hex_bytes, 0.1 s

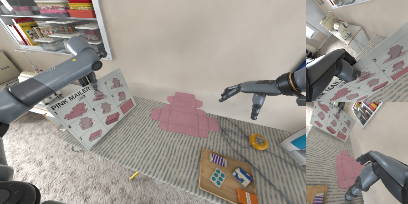R 329 308 310, -1 100 5, -60 -5 80, 96, tips 17 -13 122, 29 106 123, 6 107 125, -18 107 121. L -313 353 497, 18 98 -12, 81 -22 -55, 0, tips 17 -42 122, 24 -55 124, 6 -55 124, -13 -56 120. Base. Head 9 42. Camera 1575, 0 68 74, 100 0 0

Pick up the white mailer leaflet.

80080080080080080000080080080080080080080080080080080080081074C80280681D75EFFF800800800800800800800800800800800800800800800800800
